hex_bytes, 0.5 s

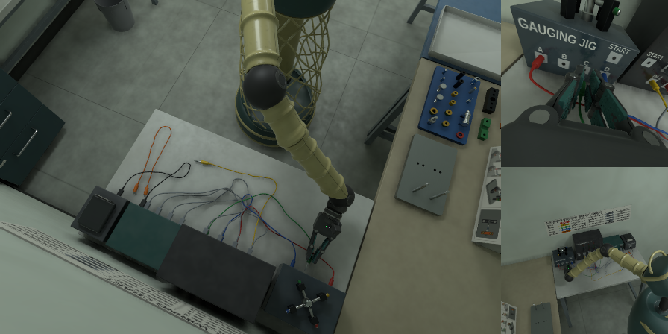R 238 1108 57, -41 36 -84, -90 0 44, 13. Base. Camera 1175, 2 95 32, 100 -2 0

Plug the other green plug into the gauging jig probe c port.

81A7F9847800800800EE0800800800
